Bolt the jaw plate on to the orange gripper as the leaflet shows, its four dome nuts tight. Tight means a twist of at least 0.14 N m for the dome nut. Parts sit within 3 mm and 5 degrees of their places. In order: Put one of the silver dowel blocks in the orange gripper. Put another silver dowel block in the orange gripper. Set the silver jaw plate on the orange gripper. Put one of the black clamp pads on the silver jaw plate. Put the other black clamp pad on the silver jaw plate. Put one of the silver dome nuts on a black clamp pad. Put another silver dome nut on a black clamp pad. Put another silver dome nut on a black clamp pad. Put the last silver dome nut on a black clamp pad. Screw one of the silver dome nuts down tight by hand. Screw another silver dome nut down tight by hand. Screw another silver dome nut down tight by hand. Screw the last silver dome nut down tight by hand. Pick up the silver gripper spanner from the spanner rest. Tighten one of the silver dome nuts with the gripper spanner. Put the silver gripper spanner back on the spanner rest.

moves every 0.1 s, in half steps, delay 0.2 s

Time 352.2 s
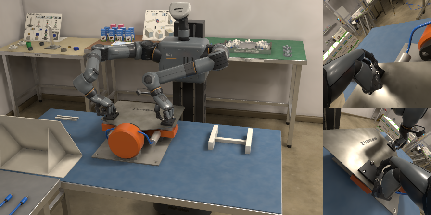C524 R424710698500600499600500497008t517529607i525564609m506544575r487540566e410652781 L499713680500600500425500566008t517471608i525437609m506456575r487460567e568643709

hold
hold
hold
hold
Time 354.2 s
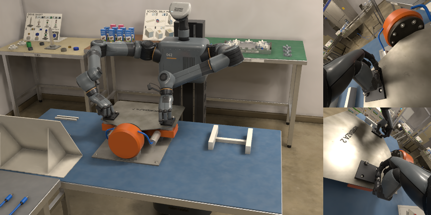C524 R424711698499600500580501440001t517532607i525556608m506544570r487540561e406647796 L499714679501600500513500599001t517467607i525443609m506456568r487460560e590639710

R495500501497580501500m500500497r500501498 L498500499500586500500m500499498e534488514
R496500502497570501500 L498500499500578500500m500499498r500499499
R496500502497562501500m500501498r500501499 L498500499500570500500e495468509
R496500502499558502500 L498500499502564501500
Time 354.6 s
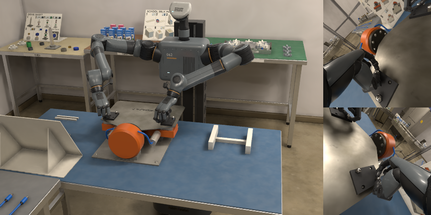C524 R423711698500600501530501405001t517532606i525555607m506544566r487540558e405642806 L499714679501600500573499568001t517467607i525443609m506456565r487459557e601637713

R496500502499558502500t502507497r500502499 L497500498500562500500e493506496
R496500502499558502500 L497500498500562500500e502554485
R496500502499560502500 L498500499500564500500e503584480
R496500502499566502500 L497500501501572498500e489598479
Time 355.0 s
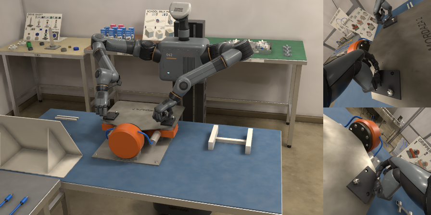C524 R423711698500600500486500401001t517533606i525556608m506545564r487542557e405643809 L498714679500600500597500525001t517467607i525443609m506455564r487458557e600634713

R496498502499576502500 L497500501499586497500
R496498502501586503500 L497502501501596498500
R498498503499590502500e512514430 L499502502501598498500
R498498503499590502500 L498502503501580498500
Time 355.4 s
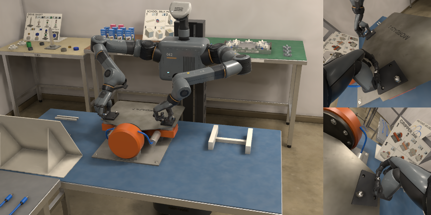C524 R423711699500600500441500419001t517532606i525555608m506545564r486543556e405645803 L498714679500600499596500471001t517467607i525443609m506455564r487458557e598652709

R498496503501588503500 L499500502501544498500
R500496504502572501500
R498496503500540500500
Rt502510497i499491496m500500499
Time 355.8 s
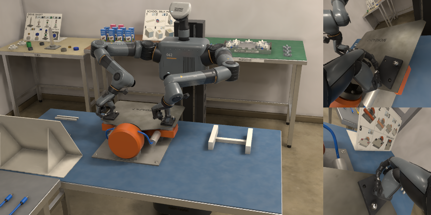C524 R423712700500600499404499472001t516532606i525555608m506545564r486543556e408648788 L497714680499600500566501425001t517467607i525443609m506455564r487458557e584658707

hold
hold
hold
R499494502t502509497i499493496 L499496502t501493497i499509495r500499500
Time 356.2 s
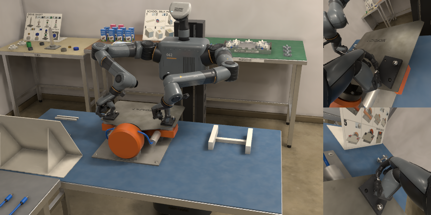C524 R423712700499600499401499490001t516532607i525554609m506545563r486543556e409649784 L497714680500600500566500425001t517467607i525443609m506455564r487458557e583658707

R499490502t501503499i500497499 L499492502t501497499i500503498
Rt500499500i500500499 Lt500501500i500499500r500501500
R499492502501494498500t500499499i500501499 L499494502499494502500t500501500r500501500
R497494501501462498500t500499499i500502499e490484532 L500496500500460500500t500502500i500498500e540486503
R498500499501428498500t500498499i500503500 L501500498500422500500t500502500i500497500
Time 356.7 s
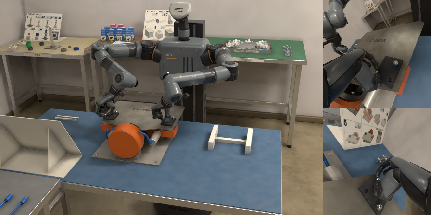C524 R423711700499600500401499490003t516531608i525555610m506545563r486543556e409649784 L497713679500600500566500425002t517468607i525443609m506455564r486457557e583657707

R501500498499412497500t500495501i500506500m500500501r500500501 L502498497500402500500t500504501i501496500e584462516
R501502498500412496500t501495501i501507500m500499505r500499505 L503498499499402502500t500503500i500495500m500501503r500501503
R499502497502420497500t501498500m500498507r500497506e490482562 L503498499499412502500t500501500m500501505r500501505e551440519
R500502496499426497500t501502500m500499508r500498507 L503500499501420503500t500499500m500501507r500501505
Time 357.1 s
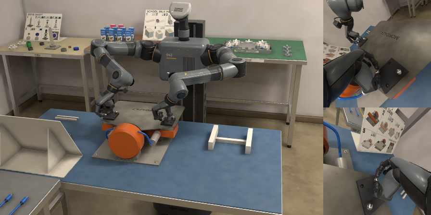C524 R422710699499600500414499450008t516528607i525559609m506545563r486543556e406646795 L497713679501600500593499463007t517471607i525440609m506455564r487458557e595653709

R503500495499430497500t501504500m500500506r500499505 L503500499501426503500m500500506r500501506
R503502499499432497500m500501504r500500504 L503500502501428503500m500500505e518490509
R503500499499434497500 L502498501499428502500m500500504r500500504
R503502499499432497500m500500502 L502500501499424502500
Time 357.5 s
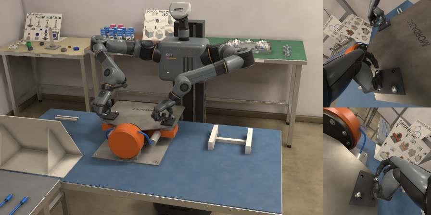C524 R422710699499600500453500412010t517527608i525564609m506543572r487540564e405644805 L498713678501600501597499523009t517471608i525436609m506457571r487460563e603642712

R502500497502430497500m500500501 L502500501499422502500
R501500498502426497500 L502502501499418502500
R502500497499426497500 L502500501499418502500
R502500497499426497500 L503500499500416500500
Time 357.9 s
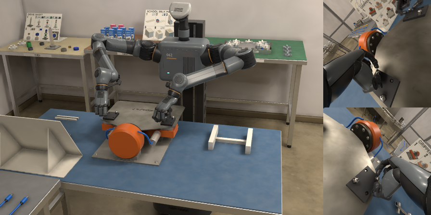C524 R422710698499600501501501400008t517529608i525564609m506544575r487540566e405642809 L499713679500600500571499571008t517471608i525436609m506457575r487460567e604644712

R504500498501420498500 L502500501500412500500
R507498500501412498500 L501500503501404498500e421504484
R507498500501410498500 L502502504501400498500
R506500501502410497500 L502500504501400498500e408510493
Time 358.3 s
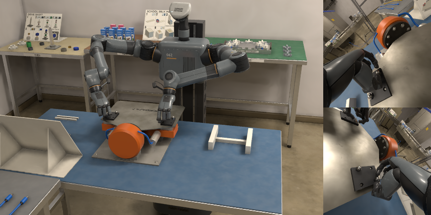C524 R423710698499600500554500416008t517529608i525564609m506544575r487540566e405643803 L499713679499600500516500599008t517471608i525436609m506457575r487460567e594648709

R503500502502410497500 L501502505503400499500e408498501
R503500502503408499500 L499502506503402499500e407462511
R505500503503408499500 L499500506501430498500e426458514
R502498504503412499500 L500496504499470497500
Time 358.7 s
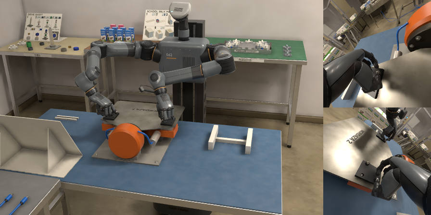C524 R424710698500600499594499466008t517529608i525564609m506544575r487540566e407649789 L500713679499600500446499584008t517471608i525436609m506457575r487460567e576648708

R502498504502436501500 L503498502501492498500
hold
R499500502503494502500
R498500503
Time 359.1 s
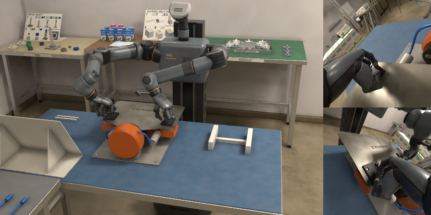C524 R425710698501600499597499525008t517529608i525564609m506544575r487540566e413654775 L499713680500600499422500563008t517471608i525436609m506457575r487460567e567643710

hold
R500500500499500502500
hold
hold
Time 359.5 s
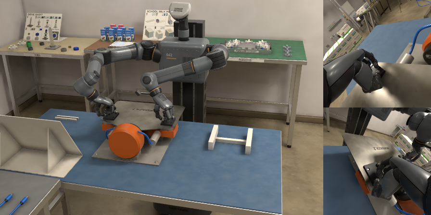C524 R425710698501600500596499528008t517529608i525564609m506544575r487540566e414654773 L499713680500600500422500563008t517471608i525436609m506457575r487460567e567643710

hold
hold
hold
R500500500 L500500500
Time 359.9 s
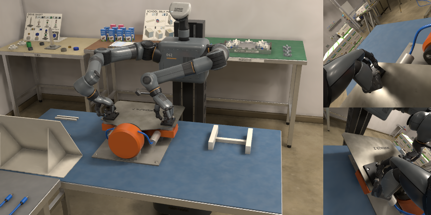C524 R425710698500600500596500528008t517529608i525564609m506544575r487540566e414654774 L500713680500600500422500563008t517471608i525436609m506457575r487460567e567643710

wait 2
R500504500t500503500i500496500 L500506500t500497500i499504500
R500508500t500504500i500495500 L500508500t500496500i499505500
Ri500495500 L500506500i499505500
Rt500498500i500495500 Lt500497500i499506500
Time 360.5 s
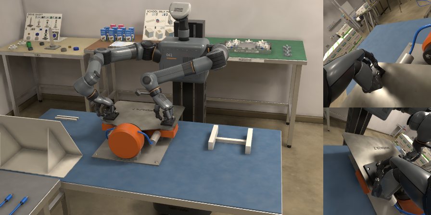C524 R425710698500600500596500528007t517529608i525563609m506544575r487540566e414654774 L499713680500600500422500563007t517470608i525437609m506457575r487460567e567643710

Ri500495500 Lt500503500i499505500
R502500501500506500500i499494500 L502500501500508500500t501500499i500502498
R498502499500536500500t501504499i500497498m500500499 L501500498500542500500t501496497i500505496m500500498r500500498
R497502498499570502500t501508497i500495496m500500497r500500497 L499500497500578500500t501491496i499507495m500500497r500500497e559482496
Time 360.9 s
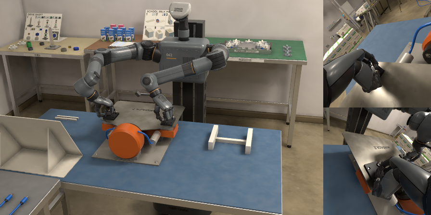C524 R425711698500600500596500528004t517530608i525557610m506544575r487540566e414655774 L499714680500600500422500563002t517468608i525443610m506457575r487460567e567644710

R496502500499586502500t501511496i499493494 L499498497500594500500t501491496i499508495m500500497r500500497
R496502500499590502500t501509496m500500497r500500497 L499498497500598500500t501490496i499509495m500500497r500500497e581480502
R497502498499592502500t502510496i499491495m500500497r500500497 L499498497500600500500m500500497r500500497
R496502500497592501500m500500497r500500497 L498498499499600502500t502491497m500500497r500500497e584490511
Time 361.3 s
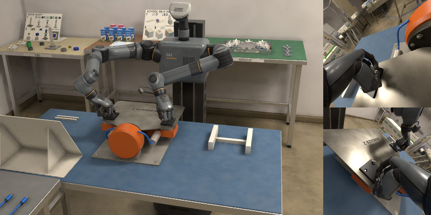C524 R424711698499600500599501486001t517532607i525555609m506544572r487541564e409653784 L499714679500600500459500591001t517467607i525443609m506456572r487460564e577641709

R494502499497590501500t503509497m500500497r500500497 L497500498499598502500m500500497r500500497
R491504499499590502500m500500497r500500497 L497500498500600500500m500500497
R491504499499584502500e499470548 L497500498500594500500i499510494m500500497r500499497e552494515
R491504499499578502500m500500497r500501498 L497500498500586500500
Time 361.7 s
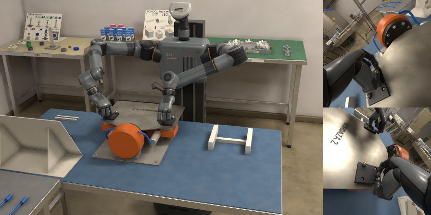C524 R424711698499600500569501428000t516533607i525555608m506544569r487541561e405647800 L499714679500600500531500595001t517467607i525443609m506456568r487460560e594639710

R493504500499572502500 L496500500500578500500m500499498e514476511
R493502500499562502500 L496500500500568500500m500499498r500499499e495466509
R493502500498558503500m500501498r500501499 L496500500500564500500
R493502500498558503500 L497500498500562500500e493508496
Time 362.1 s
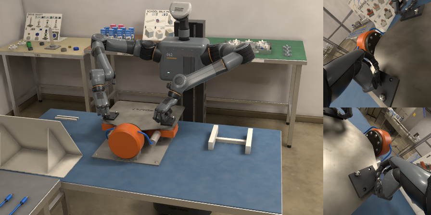C524 R423711698500600500518500402000t516533607i525555609m506544565r487541558e405642808 L499714679501600500582500557000t517466607i525443609m506456565r487459557e602636713

R492502502501560503500 L496500500500564500500e504554486
R492502502501560503500 L497500501498566499500e504584482
R492502502501566503500 L497500501499572497500e491598480
R493502503501578503500 L497500501499586497500
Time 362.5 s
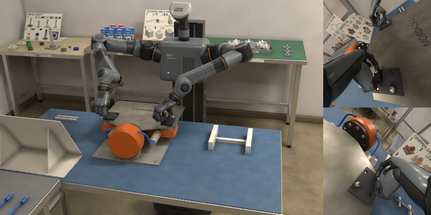C524 R423711698500600499476499403001t516533607i525555609m506545563r487542557e405643808 L498714679500600500599500514001t517467607i525443609m506455564r487458557e601638712

R492502505501588503500t504508497i499492496r500501499 L497502501501596498500
R492500505501590503500t504509496i499492495 L498502503500598500500
R494500506502592504500i499491494 L498502503500582500500
R494500506503590502500e521516424 L499502502501542498500
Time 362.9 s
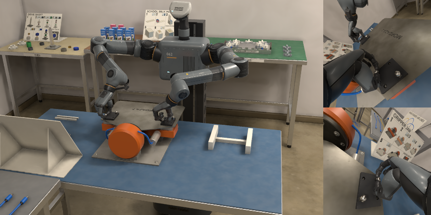C524 R423711699500600499429499430001t516533607i525555609m506545563r486543557e405646800 L498714679500600500589500454001t517467607i525443609m506455564r487458557e594655708

R496500507502574501500e521510438 L499500502499512497500e483494501
R497498505501540503500
hold
hold
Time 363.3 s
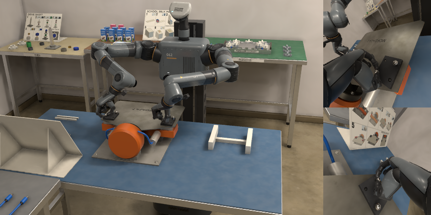C524 R423712699500600499401500484001t516532607i525554609m506545563r486543556e409650786 L497714680499600501566502425001t517467607i525444609m506455564r487458557e583658707

R494494506t504508497i500493496 L500496500t501493497i499508496r500499500
R494490506t502503499i500497498 L500492500t501497499i500503499
Rt500499500i500501500 Lt500501500i500500499r500501500
R494490506503496499500 L499494502498494499500t500502500i500499499r500501500
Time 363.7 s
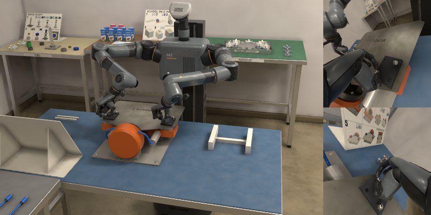C524 R423712699500600499401500489001t516532607i525554609m506545563r486543556e409650785 L497714680500600501566501425001t517467607i525443609m506455564r486458557e583657707

R492492505503468499500t500498500i500503500 L500494500498460499500t500503500i500498499
R492492502500436500500t500498500i500504500 L501496498498422499500t500503500i500498500
R495492501500422500500t500495500i501508500m500500501r500499501 L504498500499404502500t500503500i500496500e587466515
R494494499501420498500t501496500i501511499m500499505r500499505 L503500502501402503500t500501500i500496500m500500502r500500502
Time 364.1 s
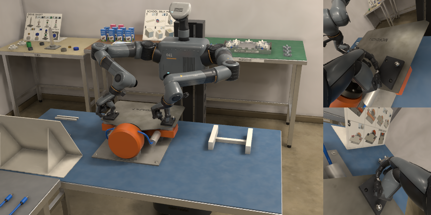C524 R423711699501600500402501480003t516530607i525554610m506545563r486543556e408649787 L497713679501600500574500433004t517469607i525442609m506455564r487458557e586656707

R498502499503424499500t501498500i500506499m500500506r500499505 L501500498501410503500m500500506r500501505e553438521
R500500496501432498500t501502500i500502500m500500506r500499505 L502500497499420502500i500498500m500502507r500502506
R500500496501438498500t501503500m500500506r500499505 L504498498499424502500m500501507r500501506
R502500497499440497500i500499500m500499505r500499504 L505500503501428503500m500500505r500500505e523494509
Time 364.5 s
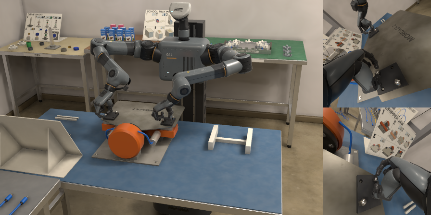C524 R422710700500600500427500431012t516526607i526564609m506544568r487542560e405646800 L497713679501600500600499495008t517471607i525437609m506456566r487459559e601647710

R502500497498440499500r500499504 L503500502501430503500m500499504
R501500498501434498500m500500502 L503502502499422502500r500500502
R499500497501426498500 L502500501499410502500
R499500497499422497500 L499500502499406502500
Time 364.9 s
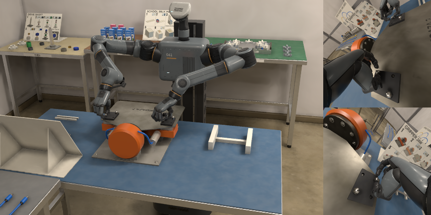C524 R422710699500600500465500406009t517528607i525564609m506544574r487541566e405644807 L499713679501600501588499548008t517471607i525437609m506456574r487460566e605643712

R498500499499424497500 L499500502500408500500
R501498498501426498500e503494476 L502500501500408500500
R504498498501424498500 L502500501500406500500e423506484
R507498497501422498500 L502500504500404500500
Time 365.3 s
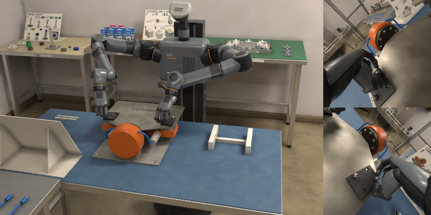C524 R422711698500600500519500402008t517529607i525564609m506544575r487540567e405643808 L499713679500600501540500592008t517471607i525437609m506456575r487460567e599647710

R507500500501418498500 L502500504501402498500e412508491
R506500501502418497500 L501502505501400498500e409510496
R504498500502418497500 L499502506502400497500e405478506
R504500500501418498500 L499502506502412497500e410458513
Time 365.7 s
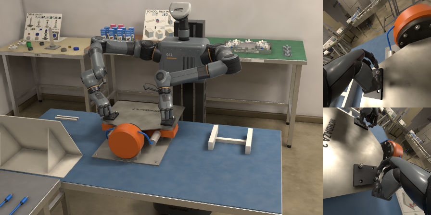C524 R423710698499600499569500427008t517529607i525564609m506544575r487540567e406645800 L500713679499600500471500596008t517471607i525437609m506456575r487460567e583649708

R503500502503416499500 L500498504501448498500
R504498505503416499500 Le485486505
R505498503503418499500
R505498503502428501500
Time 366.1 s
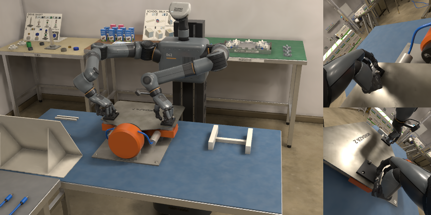C524 R424710698500600499598499479008t517529607i525564609m506544575r487540567e409651786 L499713680500600499423500564008t517471607i525437609m506456575r487460567e568645709

R501500503503458502500
hold
R499500502
hold
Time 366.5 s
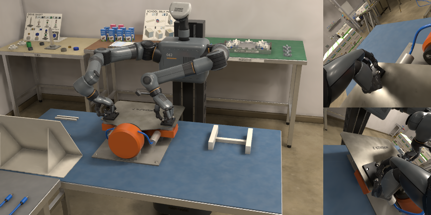C524 R425710698501600499596500527008t517529607i525564609m506544575r487540567e414654774 L500713680500600500422500563008t517471607i525437609m506456575r487460567e567644710

hold
R500504500i500499500 L500504500i500501500
R500508500t500504500i500495500 L500508500t501496500i500505500e492492502
R499508502
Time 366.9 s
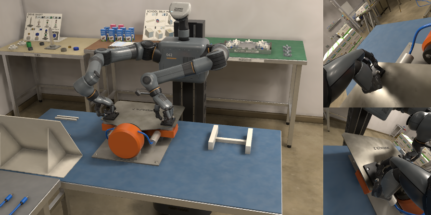C524 R425710698500600500596500528008t517529607i525564609m506544575r487540567e414654773 L499713680500600500422500563008t517471607i525437609m506456575r487460567e567644710

Ri500495500 Li499505500
Rt500497500i499495500 Lt500502500i500505500
R503500499500506500500i499495500 L501500498500506500500t500502500i500501500
R501500498499532502500t501500499i500499499 L501500498500540500500t500497499i500503498m500500499r500500499e525476501
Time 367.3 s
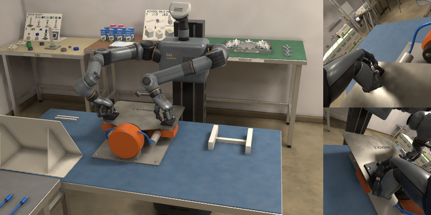C524 R424711698500600500596500527003t517532608i525559609m506544575r487540567e414655773 L499714680500600500422500563003t517468607i525441609m506456575r487460567e566642710

R497502498499562502500t501506498i500497497m500500498r500500498e474480554 L499500497500578500500t501493497i500506496m500500497r500500497
R496502500497580501500t501510497i499493496m500500497r500500497 L499498497500596500500t501491496i499508495e579484497
R496502500497584501500i499491495m500500497r500500497 L499498497500600500500m500500497r500500497
R496502500500582500500t501509497i499490495m500500497r500500497 L499498497499600502500t501491497i499509495m500500497r500500497
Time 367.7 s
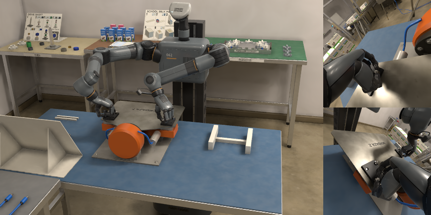C524 R425711698499600500600501505003t517530607i525557608m506544575r487540566e411653779 L499714679500600500443500582002t517468607i525443608m506456574r487460565e572639710

R493502500500582500500t502509496m500500497r500500497 L499498497497600501500m500500497r500500497e585496510
R493502500499582502500m500500497r500500497 L498498499498598499500m500500497r500500497
R492504502498582503500m500500497r500500497 L497500498500600500500m500500497r500500497e568496515
R492504502499582502500 L497500498500598500500
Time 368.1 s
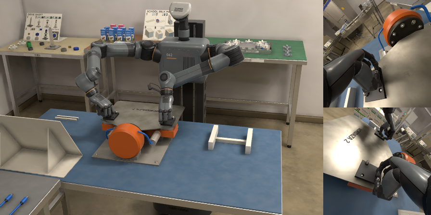C524 R424711697500600500585500447002t516532607i525557609m506544570r487540562e406648794 L499714679500600500514500599001t517467607i525443609m506456570r487460561e590638710

R492504502499580502500m500500497r500501497 L497500498500594500500i499510495m500500497r500499498
R493504503499568502500 L497500498500582500500
R493504503499558502500m500500497 L498500499500570500500
R493504503499552502500r500501499 L498500499500562500500i499510494m500499498r500499499
